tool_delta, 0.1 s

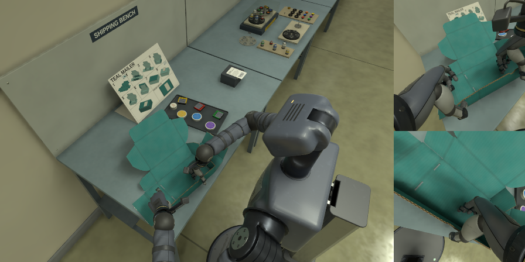R 3 1116 612, 28 91 -31, -64 41 65, 63, tips 15 11 126, 20 86 129, 4 92 126, -13 95 121, -28 96 107. L -134 1058 475, 20 92 33, 62 14 -77, 38, tips 15 -10 114, 15 -83 115, 6 -44 75, -10 -40 67, -21 -39 60. Base. Camera 1152, -1 77 63, 100 1 0

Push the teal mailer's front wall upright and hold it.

R498506509511498500499t500505499i501503498m500502500r500497500l500497501 L499498501500500500499t500500500i500500500m500500500r500499500l500500500 B500500500
